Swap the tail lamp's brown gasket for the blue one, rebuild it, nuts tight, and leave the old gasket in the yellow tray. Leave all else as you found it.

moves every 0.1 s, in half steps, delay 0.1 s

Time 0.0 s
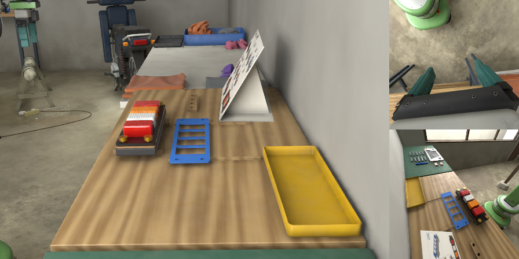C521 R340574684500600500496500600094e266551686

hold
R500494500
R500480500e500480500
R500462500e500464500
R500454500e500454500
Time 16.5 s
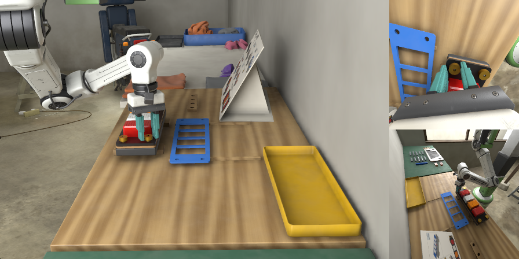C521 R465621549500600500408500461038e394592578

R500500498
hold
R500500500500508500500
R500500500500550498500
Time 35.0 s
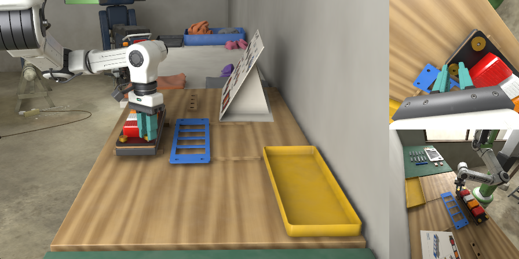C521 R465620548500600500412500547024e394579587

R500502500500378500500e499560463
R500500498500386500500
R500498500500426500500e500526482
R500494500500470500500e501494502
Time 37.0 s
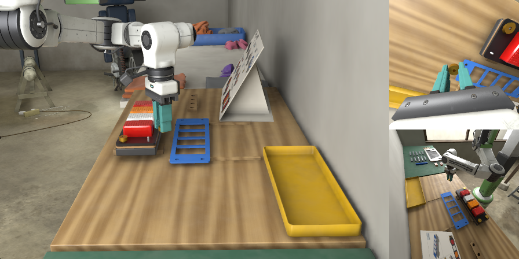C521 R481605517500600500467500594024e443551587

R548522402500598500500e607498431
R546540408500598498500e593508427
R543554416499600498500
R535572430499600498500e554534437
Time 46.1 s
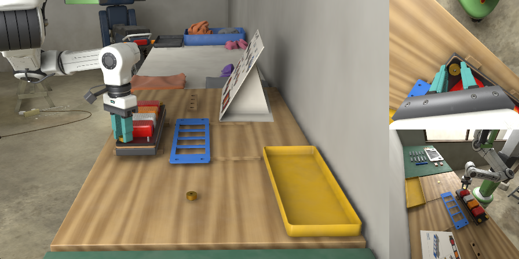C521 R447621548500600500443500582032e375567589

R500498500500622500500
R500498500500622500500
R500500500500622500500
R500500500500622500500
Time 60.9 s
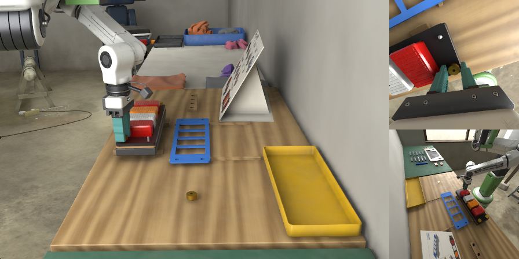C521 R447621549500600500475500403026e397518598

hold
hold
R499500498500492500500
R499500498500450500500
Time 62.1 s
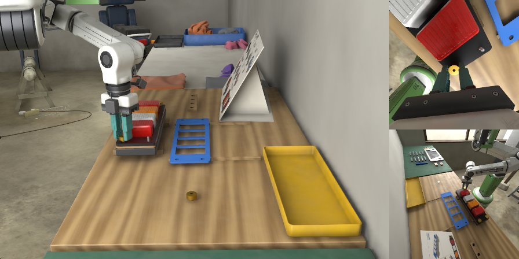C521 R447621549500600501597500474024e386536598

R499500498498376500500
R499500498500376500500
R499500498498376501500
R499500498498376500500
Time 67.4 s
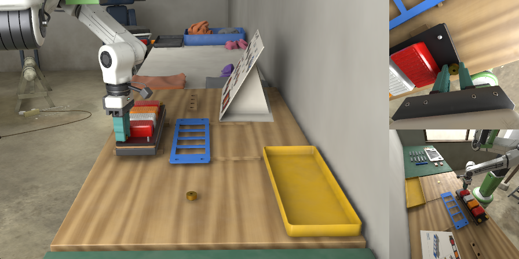C521 R447621549500600500498500400024e395521598

R499500498498378500500
R499500498498378501500
R499500498498376501500
R499500498498376500500
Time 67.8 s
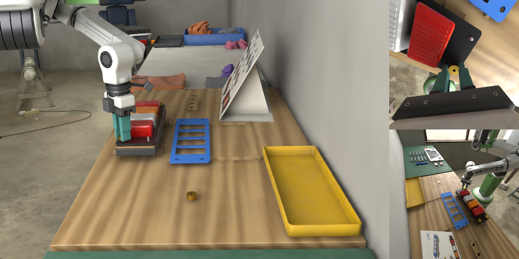C521 R447621549500600500576500435024e389531598

R499500498500376500500
R499500498498378501500
R499500498498378500500
R499500498500376500500
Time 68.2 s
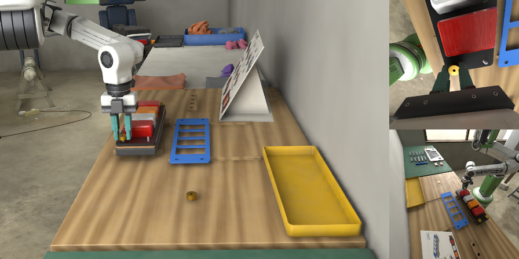C521 R447621549500600500598500518024e383541597

R499500498500376502500
R499500498498378501500
R499500498498378500500
R499500498498376500500
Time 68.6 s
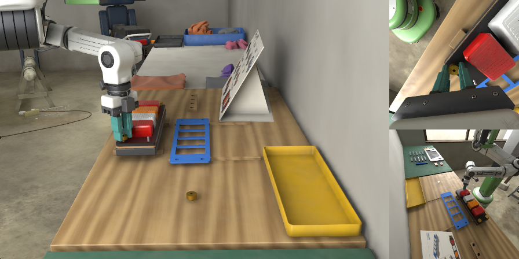C521 R447620549500600501548499588024e379553594

R499500498498376501500e482556481
R499502498498376501500
R499502498498378500500
R499502498498378500500
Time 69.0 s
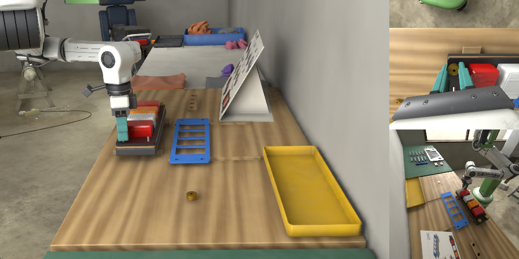C521 R447620549500600501461499592024e376565590

R499502498498376500500
R500502500498376501500
R500502500498378501500e495566462
R498502500498378500500
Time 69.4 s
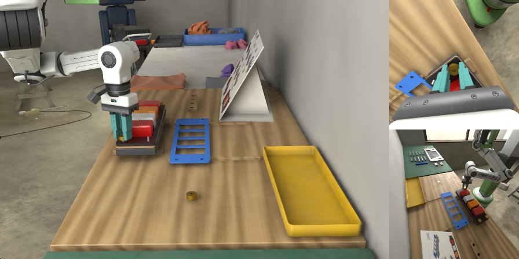C521 R447620549500600500404500528024e374579582

R500500500500384500500
R500498498500426500500e503532480
R500494500500472500500e505496505
hold
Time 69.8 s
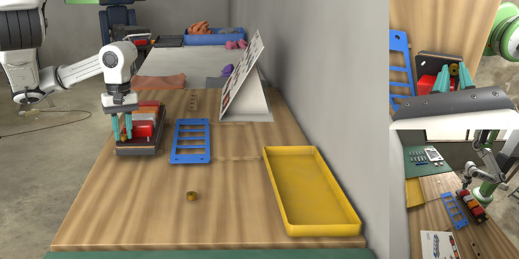C521 R447620549500600500407500464024e374586578

R500496500
hold
hold
hold
R500490500e504486509
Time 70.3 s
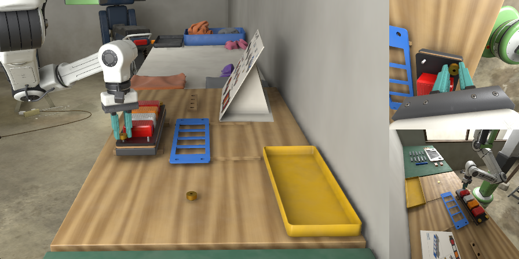C521 R447620549500600500407500463024e374586578

R500478500500506500500e508464527
R500460500500536500500e513408559
R501448496500570500500e522354579
R514448485500588500500e548344575
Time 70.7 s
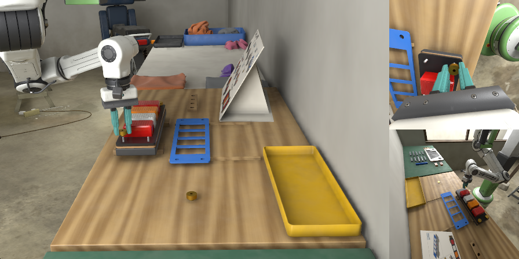C521 R447614548500600500402500480024e377568589

R528456468500592500500e576390551
R546468445500592500500e610442532
R557480425498590500500
R558492413500590500500
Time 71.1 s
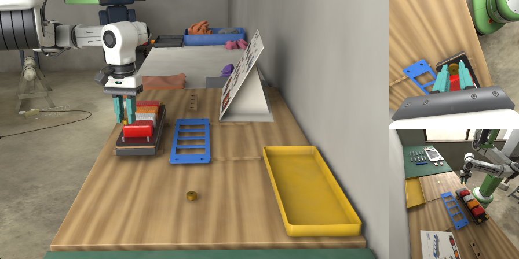C521 R454605540500600500411500545024e399552597

R551498407500590500500
R542498401500590500500
R534498399498590500500e643492462
R524500397498590500500e637488450
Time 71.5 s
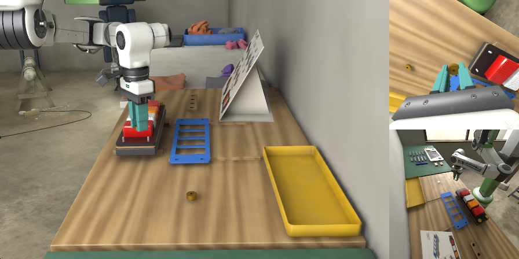C521 R464605520500600500458500591024e431551592

R517500395500590500500
R507502393500590498500
R499506393498590500500
R489516397498590500500
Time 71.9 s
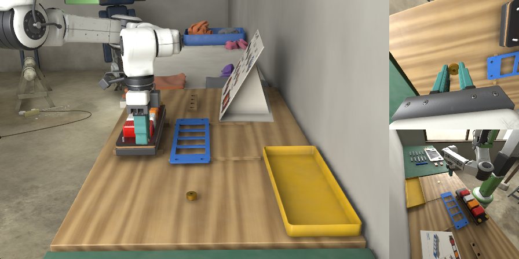C521 R467605497500600501523499597024e458550576

R482530401498590500500e591506409
R476546410500590500500
R474560420500590500500
R476574437498590500500e535542428
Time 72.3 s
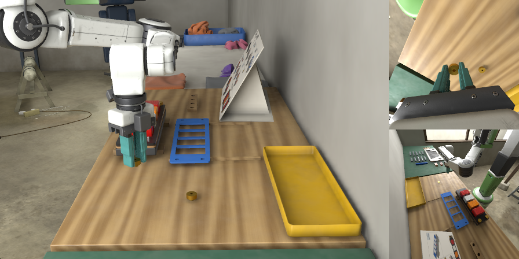C521 R464613477500600501579500562024e476553557

R480584452498586500500e519546445
R486580474498568500500e508532465
R494568490498544500500
R499546498500522500500
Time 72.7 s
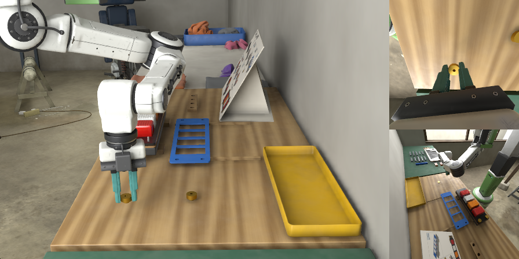C521 R460630469500600500599500511024e478561549

R500526500
R500510500
hold
hold
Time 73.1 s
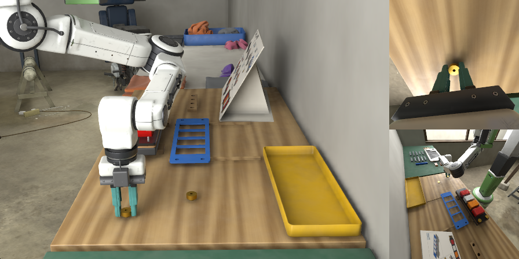C521 R460635469500600500600500505024e478562548

R500502500500500500514
R500502500500500500509
hold
hold
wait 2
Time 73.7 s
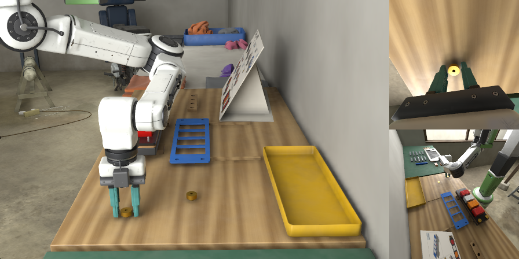C521 R460635469500600500600500505033e478562548

R500484502500502500500
R500456502500506500500
R507426504500510500500
R520406511500510500500
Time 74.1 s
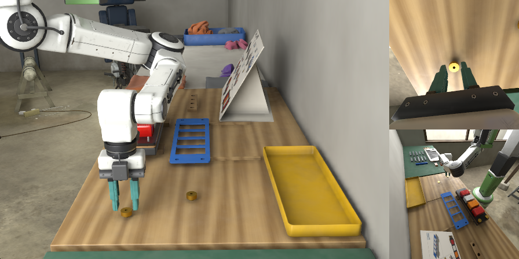C521 R461627469500600500600500501033e479557549

R538404523500510500500
R555414536500512500500
R570434550500512500500e469454562
R579458564500510500500e453486569
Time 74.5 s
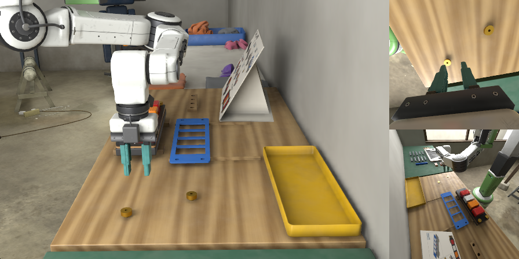C521 R471609476500600500600500492033e476544558

R581478575500510500500e444508571
R577492582500510500500e441510568
R570498588500512498500e440506562
R562498593500512498500e442504554
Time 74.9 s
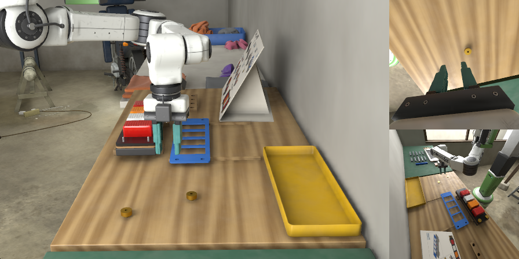C521 R487606493500600500599500484033e464546572

R555500597500510500500
R550500602500510500500e439506547
R543500605500512498500e438506543
R536500607500512498500e442498538
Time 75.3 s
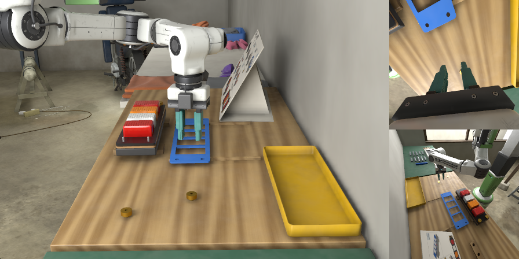C521 R498606514500600499597500476033e451547582

R530500608500510498500e440496537
R523500610500510498500e441506531
R515500610502512500500
R508498613502512500500
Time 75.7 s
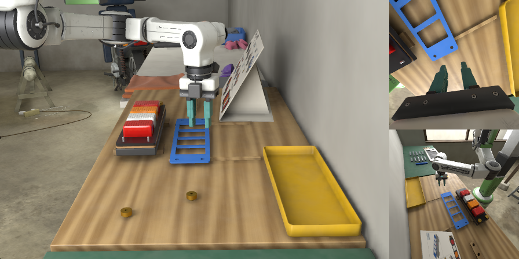C521 R503606540499600500594500467033e439547589

R502498613500510498500
R496500612500510498500
R490500611500512500500e448488519
R484498611502512500500e446484518
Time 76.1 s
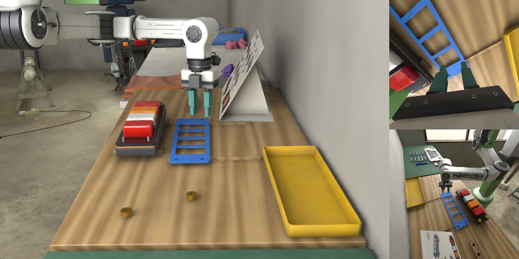C521 R503606561500600499592500461033e427546594

R478498612502510499500e445488516
R472500609500510498500e443496513
R466500607500510500500e444496511
R461500606500510500500e451496509
